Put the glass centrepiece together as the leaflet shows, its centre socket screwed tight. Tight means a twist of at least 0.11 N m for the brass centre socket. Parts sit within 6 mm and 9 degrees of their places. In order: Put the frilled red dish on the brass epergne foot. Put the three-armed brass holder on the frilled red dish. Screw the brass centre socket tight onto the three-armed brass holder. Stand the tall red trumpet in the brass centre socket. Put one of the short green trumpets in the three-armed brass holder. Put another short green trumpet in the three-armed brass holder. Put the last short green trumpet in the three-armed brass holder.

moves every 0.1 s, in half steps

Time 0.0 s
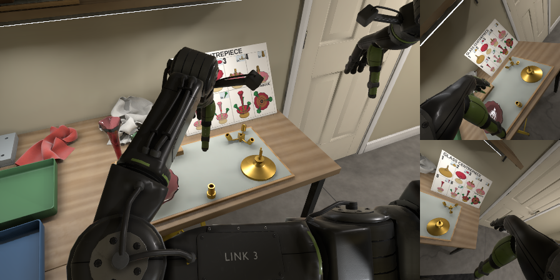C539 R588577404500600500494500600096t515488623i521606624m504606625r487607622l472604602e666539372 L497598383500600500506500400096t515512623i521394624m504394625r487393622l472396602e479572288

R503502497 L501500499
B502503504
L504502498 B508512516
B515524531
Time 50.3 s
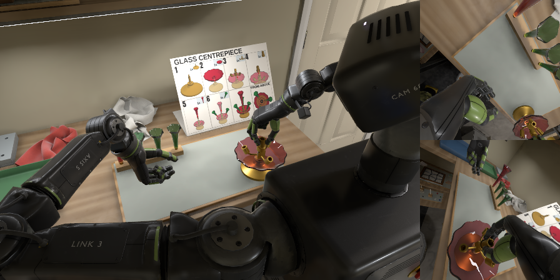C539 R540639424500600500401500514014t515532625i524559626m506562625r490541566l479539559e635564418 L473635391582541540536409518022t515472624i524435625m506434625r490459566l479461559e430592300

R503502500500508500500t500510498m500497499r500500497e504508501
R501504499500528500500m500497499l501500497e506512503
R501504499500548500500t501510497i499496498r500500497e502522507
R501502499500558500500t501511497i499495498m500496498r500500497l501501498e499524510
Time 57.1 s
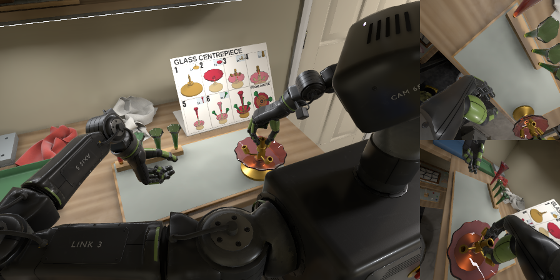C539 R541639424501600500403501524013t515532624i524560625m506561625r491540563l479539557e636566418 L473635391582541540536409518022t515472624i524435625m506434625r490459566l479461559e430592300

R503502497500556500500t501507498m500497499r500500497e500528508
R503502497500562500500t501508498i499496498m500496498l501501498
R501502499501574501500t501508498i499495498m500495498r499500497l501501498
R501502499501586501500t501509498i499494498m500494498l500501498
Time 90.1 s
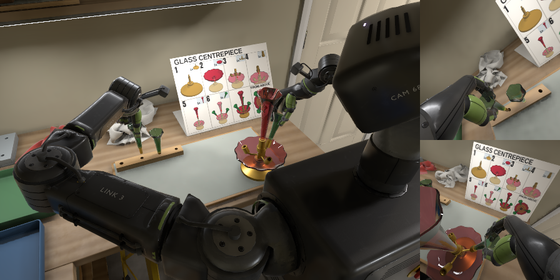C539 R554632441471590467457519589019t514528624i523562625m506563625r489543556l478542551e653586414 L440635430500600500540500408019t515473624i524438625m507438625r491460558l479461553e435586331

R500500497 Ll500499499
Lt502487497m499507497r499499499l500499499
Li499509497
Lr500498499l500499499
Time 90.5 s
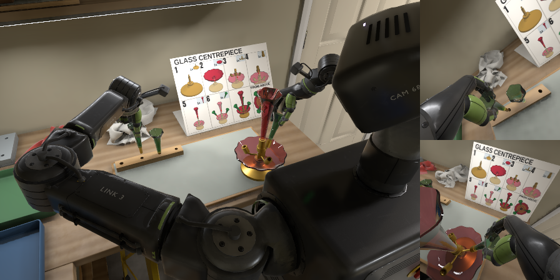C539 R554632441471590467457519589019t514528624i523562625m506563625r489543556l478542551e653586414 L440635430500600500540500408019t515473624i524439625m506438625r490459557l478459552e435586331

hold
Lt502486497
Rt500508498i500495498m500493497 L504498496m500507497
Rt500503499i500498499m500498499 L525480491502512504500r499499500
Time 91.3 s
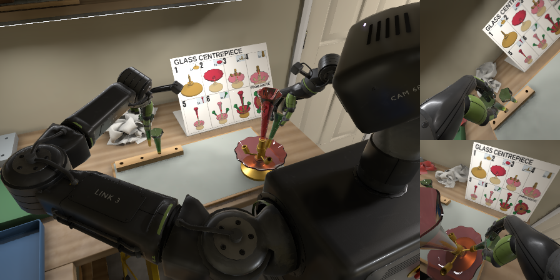C539 R554632441471590467457519588026t514525624i523565625m507566625r489543556l478542551e653586414 L453623426493600505519506402019t515472624i525439625m506438625r490457556l478459551e434582327

R503496500t501482501i501522501m500521500r500499504l500499503e500492500 L581446475506536511500
R509474508r500498507l501498505e503484497 L584458474506536511500
R519452518501500499500l500499503e505480494 L587468474505536510500
R544446514510498493500r500500504 L591482470505536510500
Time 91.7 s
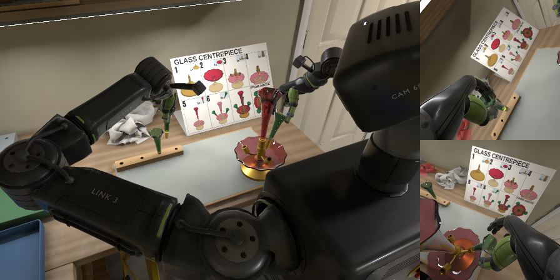C539 R556626444472590467458519589064t515507625i524587626m507587625r490540563l478539556e654584413 L471613421487598512492511401019t515472624i525439625m506438625r490457556l478459551e435578326

R568450506517496488500r500500502l500500502 L592490469507536510500
R589462496522494482500r500500502 L595504468507536510500
R600470489525492479500l501500502 L597512470506536511500
R604472488526492478500r500500501 L598514471506536511500e511488527
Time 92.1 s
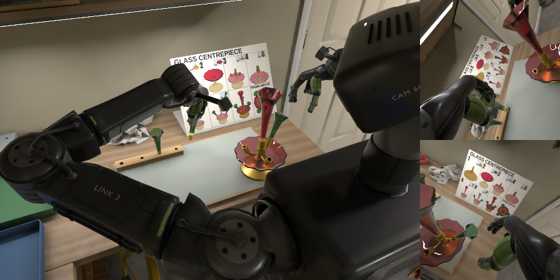C539 R575617444484597481456510589065t515506625i524587626m507587625r490540565l478539558e665583404 L491613415483596522464514408019t515472624i525439625m506438625r490457556l478459551e436577329

R601474488527492476500l501500501 L599514470506536511500e515486533
R586480487525494479500 L599514467506536511500
R569486488518496484500 L599516464507536510500
R538492492510496490500 L598516466507536510500
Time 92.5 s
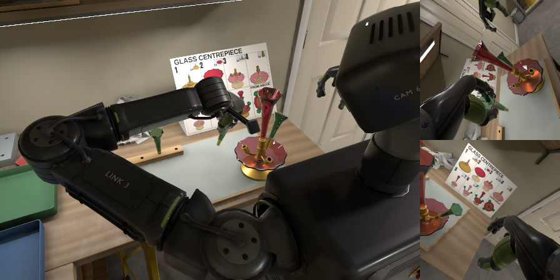C539 R595612443498600499452500588065t515506625i524587626m507587625r490540566l479539559e675586393 L514616409482593531439514422019t515472624i525439625m506438625r490457556l478459551e440575338

R510498495 L597514467505536510500
R499502499501500499500 L597514467506536511500
L592514466507536510500
L592514466507536510500
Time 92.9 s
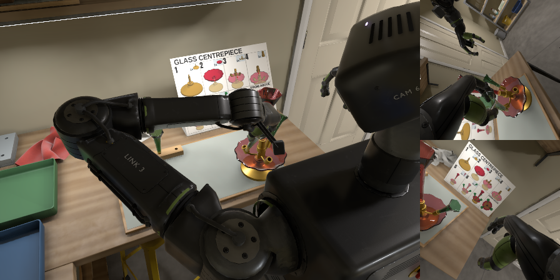C539 R596612443500600500452500588065t515506625i524587626m507587625r490540566l479539559e675586392 L535618403484590540419512442019t515472624i525439625m506438625r490457556l478459551e449574351

L588516467506534511500
L566522477504526507500
L539526490503518503500
L516526501501510501500
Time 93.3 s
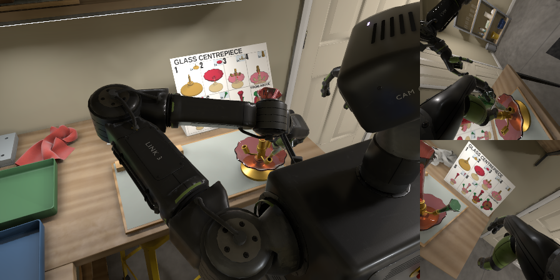C539 R597612443500600500452500588065t515506625i524587626m507587625r490540566l479539559e675586392 L550623399487588546409508460019t515472624i525439625m506438625r490457556l478459551e458574361

L502520504
L496512502
L499506499
hold
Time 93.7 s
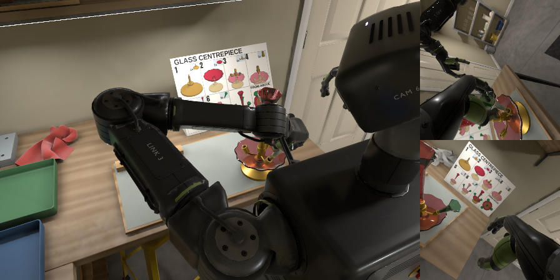C539 R596612443500600500452500588065t515506625i524587626m507587625r490540566l479539559e675586392 L550625400488588547408508461019t515472624i525439625m506438625r490457556l478459551e458576362

hold
hold
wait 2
R498500496 L497500497
R497500497
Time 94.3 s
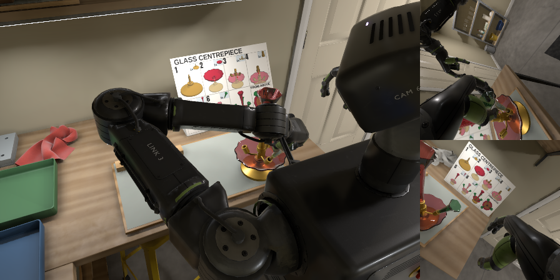C539 R596612443500600500452500588065t515506625i524587626m507587625r490540566l479539559e675586392 L550625400488588547408508461019t515472624i525439625m506438625r490457556l478459551e458576362

R497500497 L497500497
hold
R498500496
hold
L499504499
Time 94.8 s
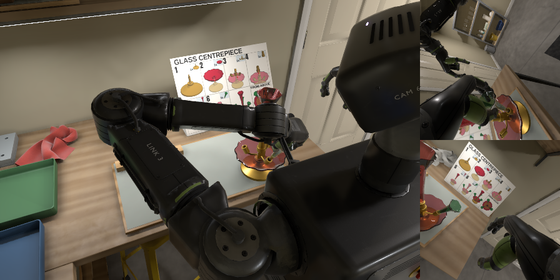C539 R596612443500600500452500588065t515506625i524587626m507587625r490540566l479539559e675586392 L550625400488588547408508461019t515472624i525439625m506438625r490457556l478459551e458576361

L497510503
L496512504
L497512503501500499500t503486497i498510498m499508497
L499510501
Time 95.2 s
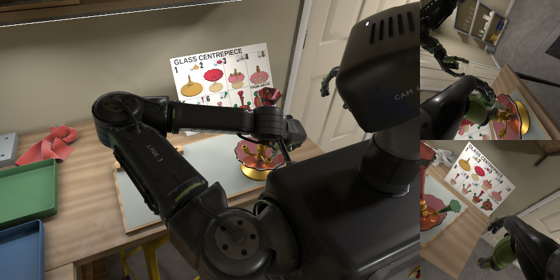C539 R596612443500600500452500588065t515506625i524587626m507587625r490540566l479539559e675586392 L550627401488587547408509461019t516473624i525439626m506438625r490457556l478459551e457578361

L497510500
L496512502
L495518506
L495520506
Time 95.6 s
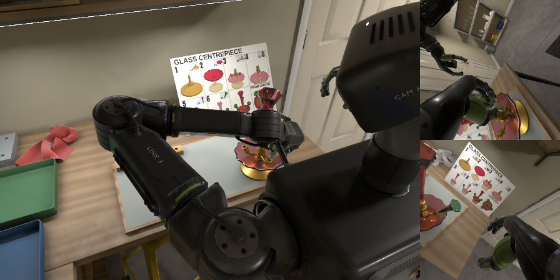C539 R596612443500600500452500588065t515506625i524587626m507587625r490540566l479539559e675586392 L549630403488587547408508461019t516473624i525439626m505439625r490457556l478459551e457580362

L496518504
L497512503
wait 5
L498500496t501492498i499505498m500503498
Lt500501500i500501500m500501500
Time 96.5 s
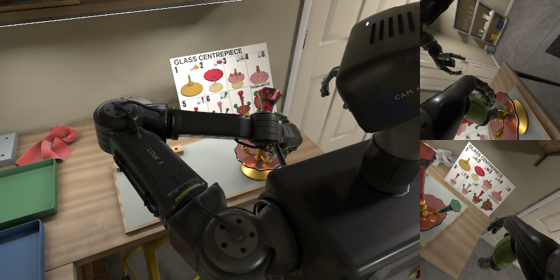C539 R596612443500600500452500588065t515506625i524587626m507587625r490540566l479539559e675586392 L549632403488587547408509461019t516473624i525439626m505438625r490457556l478459551e457582362

Lt500502500i500498500m500498500
Lt500504500i500496500m500496500
Lt500509500i501486499m500488500r500501502l500501501
L500496494t500521500i499475499m500477500r500502505l501503503
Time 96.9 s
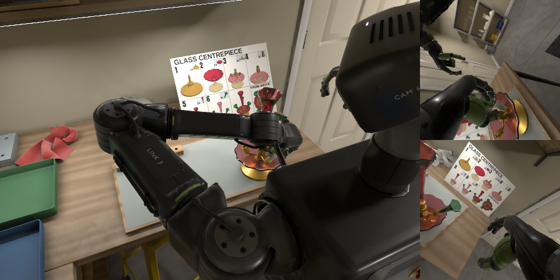C539 R596612443500600500452500588065t515506625i524587626m507587625r490540566l479539559e675586392 L549632403488587547408509461031t515478624i525433626m506433625r490457557l478459551e457582362

L502476483t500516500m500480500r500501504l501502505
L502456472t500509500m501488500r501503504
L489442468499494499500i499497500r500502504l500500502
L471436470497488497500l500500502e482442464
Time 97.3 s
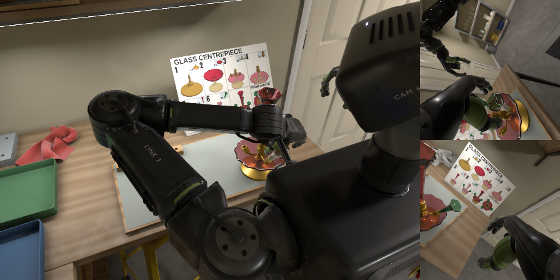C539 R596612443500600500452500588065t515506625i524587626m507587625r490540566l479539559e675586392 L548623399488588547409509459066t515494625i524412625m506413625r490460562l479461556e456575359

L444436481494478492500r500500502
L421440494491470489500r500500502l501500502
L411452502491468489500
L410460506491466489500r500499501l500500502
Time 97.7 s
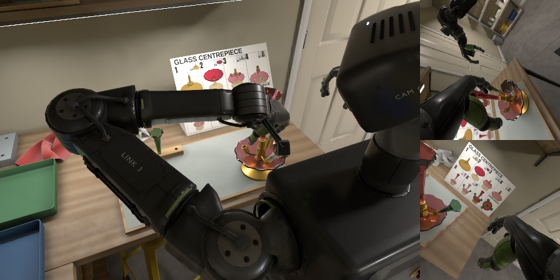C539 R596612443500600500452500588065t515506625i524587626m507587625r490540566l479539559e675586392 L533611397486591539419512442066t515494625i523412625m507413625r490461565l479461558e446569345

L411474513490466490500r500499501
L414490521490466490500
L416508531491468489500
L415522541491466489500
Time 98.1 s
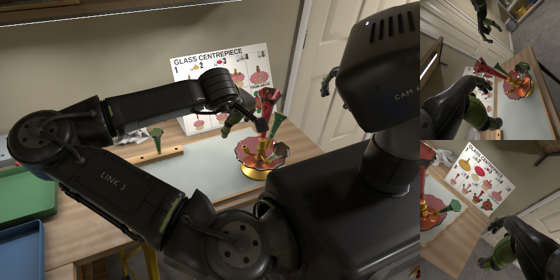C539 R596612443500600500452500588065t515506625i524587626m507587625r490540566l479539559e675586392 L514608401485595529438514423066t515494625i523412625m507413625r490460566l478461560e438572333

L414532548493466490500
L414538548493468490500e489520482
L415540550493468490500
L417538551493468490500
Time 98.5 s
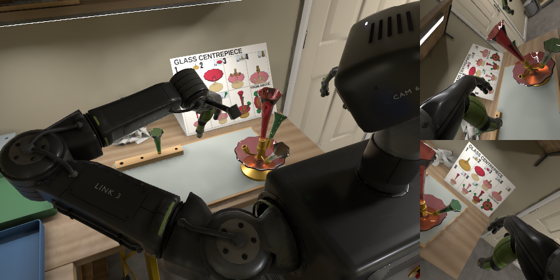C539 R596612443500600500452500588065t515506625i524587626m507587625r490540566l479539559e675586392 L495615412487597519460512409066t515494625i523412625m507413625r490460566l478461560e436577329

L417540551491466489500
L420540548493466490500
L418542547493468490500
L415540547493468490500
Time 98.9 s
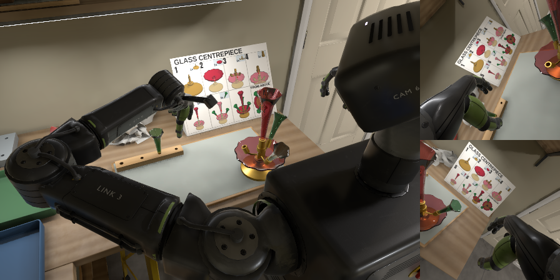C539 R596612443500600500452500588065t515506625i524587626m507587625r490540566l479539559e675586392 L477624423492599509485508401066t515494625i523412625m507413625r490460566l478461560e435582330

L415536550493468490500
L414536551493468490500
L422532545494470492500
L435528538496474493500
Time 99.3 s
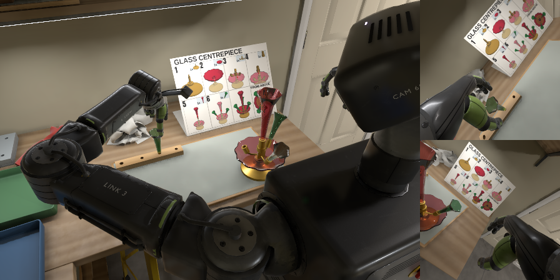C539 R596612443500600500452500588065t515506625i524587626m507587625r490540566l479539559e675586392 L459632433498600501509501400066t515494625i523412625m507413625r490460566l478461560e437586336

L464516521497486497500
L489504506500496500500
hold
hold
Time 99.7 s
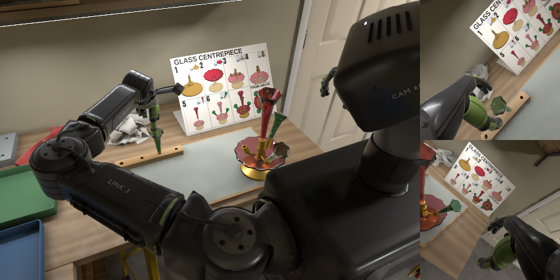C539 R596612443500600500452500588065t515506625i524587626m507587625r490540566l479539559e675586392 L454634436500600500515500401066t515494625i523412625m507413625r490460566l478461560e438587338

hold
hold
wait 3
L503500497
hold
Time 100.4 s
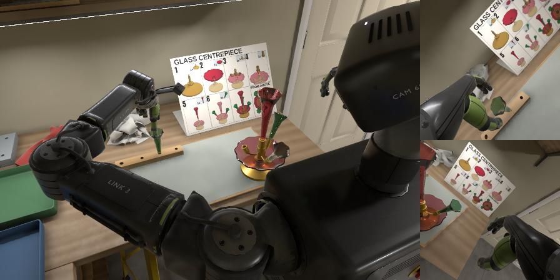C539 R596612443500600500452500588065t515506625i524587626m507587625r490540566l479539559e675586392 L455633436500600500515500401066t515494625i523412625m507413625r490460566l478461560e438587338

hold
hold
L500520497
L499538499
L499548499e500512500
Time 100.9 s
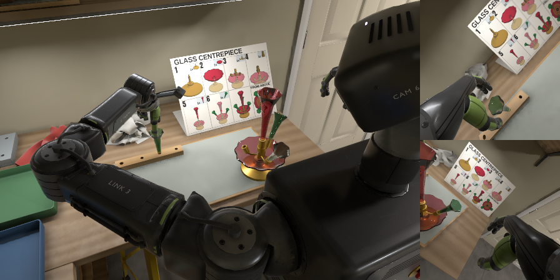C539 R596612443500600500452500588065t515506625i524587626m507587625r490540566l479539559e675586392 L455636436500600500515500401066t515494625i523412625m507413625r490460566l478461560e438588338

L501548499t500495500i500507500m500506500
L501538496t500489500i500513500m500512500
L500530494t500489500i500512500m500512500
Lt500490500i500512500m500512500
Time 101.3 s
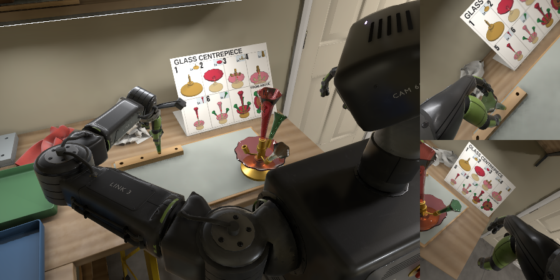C539 R596612443500600500452500588065t515506625i524587626m507587625r490540566l479539559e675586392 L455646436500600500515500401047t515485625i523424625m506423625r490460566l478461560e438591338

L500504497t500490500i500512500m500512500
Lt499490500i500511500m500511500
Lt499497500i500505500m500505500
L500504497t500495500i500505500m500505500
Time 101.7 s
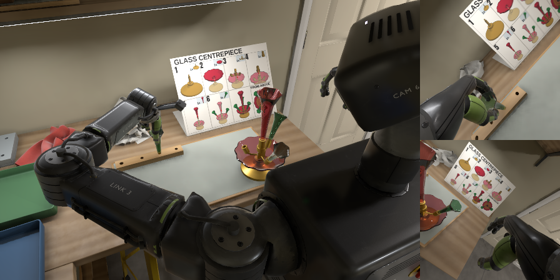C539 R596612443500600500452500588065t515506625i524587626m507587625r490540566l479539559e675586392 L455646436500600500515500401025t515475625i524435625m507435626r490460566l478461560e438591338

Lt501497499i500502499m500502499
Lt501490498i499504499m500504498r500500498l501500498
L501504499t501485496i499507498m499506497r500500497
Lt501485496i499508498m499507497r500500497l501499497
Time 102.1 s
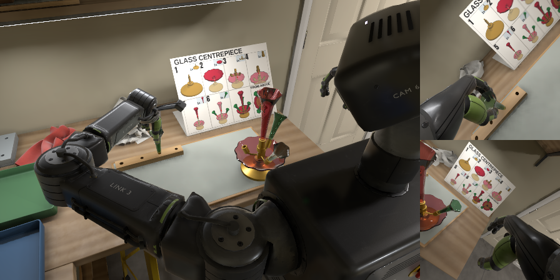C539 R596612443500600500452500588065t515506625i524587626m507587625r490540566l479539559e675586392 L455646436500600500515500401021t515472624i524436625m506437625r490460564l479461558e438591338

Li499510497m500509497r500500497
Lm500509497r500500497l501500498
L500498497r500500497l500500498
L498482496r500500497l500500498
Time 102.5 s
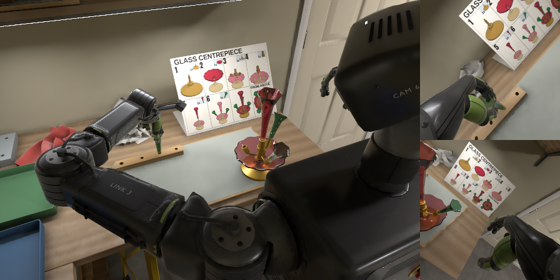C539 R596612443500600500452500588065t515506625i524587626m507587625r490540566l479539559e675586392 L455646436500600500515500401019t515471624i524437625m506437625r490460561l479460555e438591338

L498462496
L501448496r500499497l500499498
L504448496
L503470497
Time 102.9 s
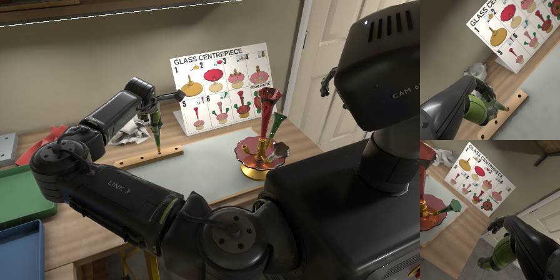C539 R596612443500600500452500588065t515506625i524587626m507587625r490540566l479539559e675586392 L455637436500600500515500401019t515472624i524437625m506438625r490459558l479459553e438587337

Lm500507497r499499498l500499498
L499500499
hold
Lr500498499
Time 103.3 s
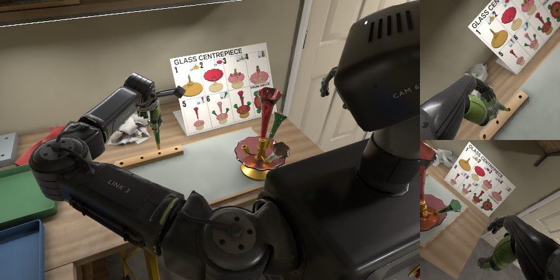C539 R596612443500600500452500588065t515506625i524587626m507587625r490540566l479539559e675586392 L455636436500600500515500401019t515472624i524437625m507438625r490458556l478458551e438587338

hold
hold
L534492493498496493500
L569482491497490483500
L592476487495488479500
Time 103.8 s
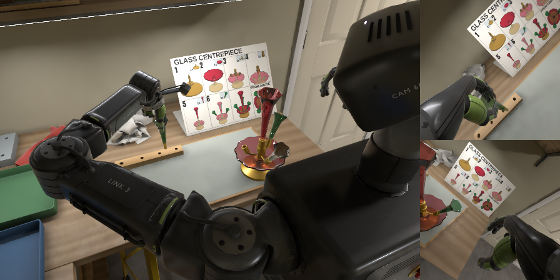C539 R596612443500600500452500588065t515506625i524587626m507587625r490540566l479539559e675586392 L462633435506600499519498402019t515472624i524437625m507438625r490457555l478458551e439586339

L600476484495486479500
L603476484496486477500
L606476484495486476500e518484528
L601476485494486478500e521482530
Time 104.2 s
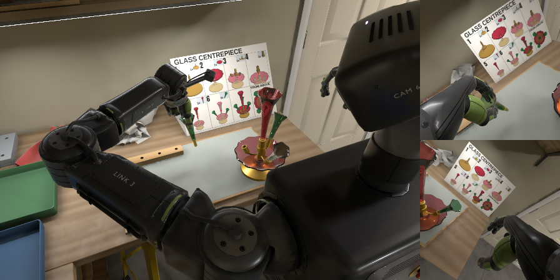C539 R596612443500600500452500588065t515506625i524587626m507587625r490540566l479539559e675586392 L485628432523597497528491404019t515472624i524437625m507438625r490457555l478458551e441583343

L601472485495486476500e524484533
L600474484495486476500e522484529
L594478484494486478500
L572494488497490483500
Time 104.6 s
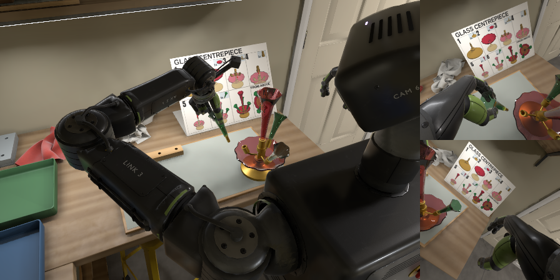C539 R596612443500600500452500588065t515506625i524587626m507587625r490540566l479539559e675586392 L508622429539592497536481409019t515472624i524437625m507438625r490457555l478458551e446580350

L549510491498496490500
L527518495500498494500
L513516495
L504510496
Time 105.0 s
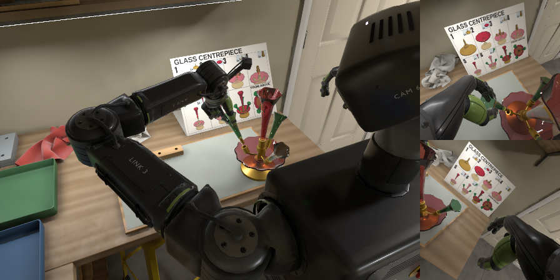C539 R596612443500600500452500588065t515506625i524587626m507587625r490540566l479539559e675586392 L515624429544590497537479410019t515472624i524437625m507438625r490457555l478458551e448581353

hold
hold
hold
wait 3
L494502497
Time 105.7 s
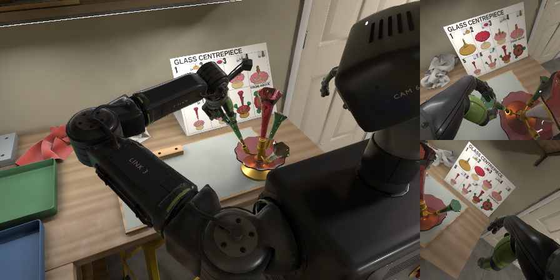C539 R596612443500600500452500588065t515506625i524587626m507587625r490540566l479539559e675586392 L516625429544590497537479410019t515472624i524437625m507438625r490457555l478458551e448582353

hold
hold
hold
L500506494500500497500
L501512493t502487497i498510497
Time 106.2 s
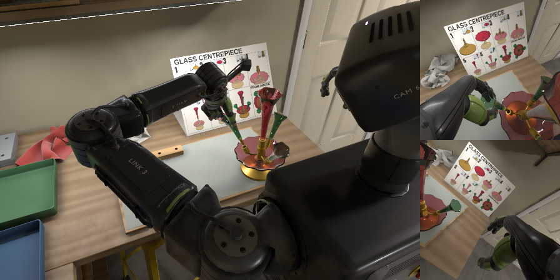C539 R596612443500600500452500588065t515506625i524587626m507587625r490540566l479539559e675586392 L515625428544590497537479410019t515472624i524437625m507438625r490457555l478458551e448582352

L501512493500500497500
L501508496
L501506496
L504506496
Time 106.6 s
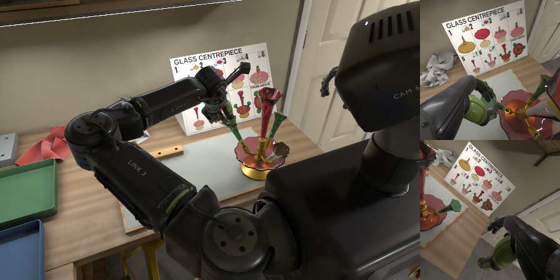C539 R596612443500600500452500588065t515506625i524587626m507587625r490540566l479539559e675586392 L516627428545589497537478410019t515472624i524437625m507438625r490457555l478458551e448583352

L504510496
L504512496
L506514497
L508516497
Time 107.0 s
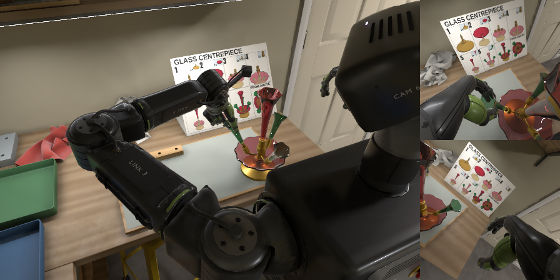C539 R596612443500600500452500588065t515506625i524587626m507587625r490540566l479539559e675586392 L517629428545589497537478410019t515472624i524437625m507438625r490457555l478458551e448584353

L507514496
L504512496
hold
L500502497
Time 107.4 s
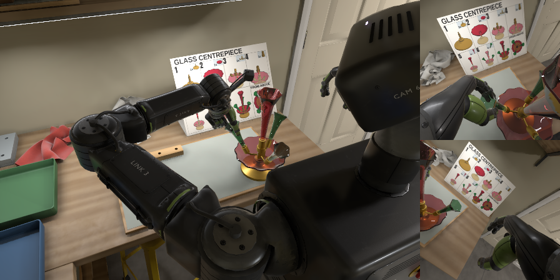C539 R596612443500600500452500588065t515506625i524587626m507587625r490540566l479539559e675586392 L518632427545589497537478410019t515472624i524437625m507438625r490457555l478458551e448585354

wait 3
Lt501494499i499505499m500504499
Lt500499500i500501500m500501500
L500498497t500502500i500498500m500498500
Lt500504500i500496500m500496500
Lt500510500i500488500m500487500r500501502l500501501
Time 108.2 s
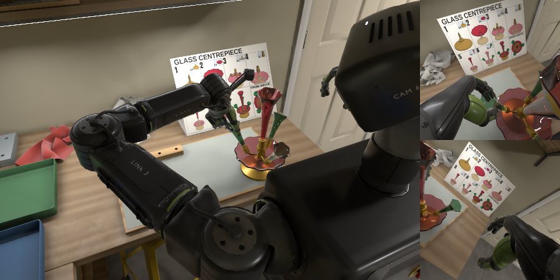C539 R596612443500600500452500588065t515506625i524587626m507587625r490540566l479539559e675586392 L518631427545589497537478410025t515474624i524434625m507435625r490457555l478458551e448585354

L497498497t500522500i500477500m500477500r500504504l501502505
L486480498t500517500i500482500r500501505l500501504
L472460495r500501503l500501503
L458452486t500502500r500499504l501501504
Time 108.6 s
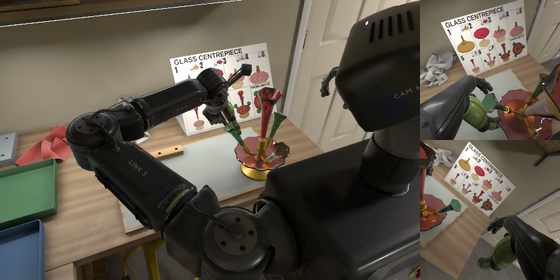C539 R596612443500600500452500588065t515506625i524587626m507587625r490540566l479539559e675586392 L515627427545589497537478410065t515494624i524413626m507413625r490459560l478460555e447583352

L447458475l501501504
L435468461r500499503
L426478450r500500502
L423482445l500500501
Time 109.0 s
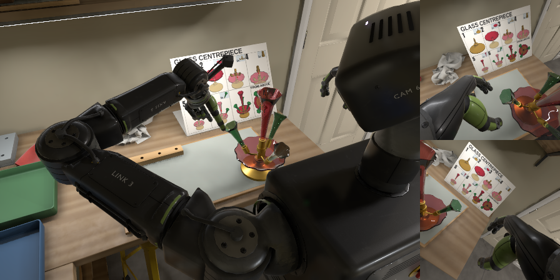C539 R596612443500600500452500588065t515506625i524587626m507587625r490540566l479539559e675586392 L502619420545589497537478410066t515494624i524413626m507412625r490458564l479461559e440581340

L424484443r500501501
L436486451r500501501
L451490462e484496450
L474496478
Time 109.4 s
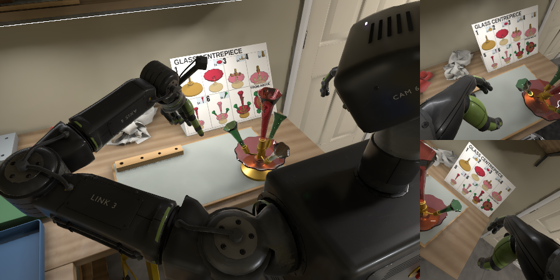C539 R596612442500600500452500588065t515506625i524587626m507587625r490540566l479539559e675586392 L488616410545589497537478410066t515494624i524413626m507412625r490460565l478461560e434582325

Lr500500501
hold
hold
hold
